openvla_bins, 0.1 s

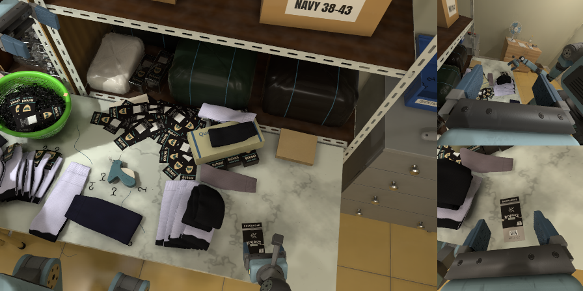R 122 293 1054, -8 -36 93, 100 -4 7, 82. L -392 -241 813, 91 41 -8, -38 75 -54, 94. Camera 1170, 4 -45 -89

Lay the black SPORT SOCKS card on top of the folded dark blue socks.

126 127 143 128 129 130 222 128 128 128 128 128 128 255
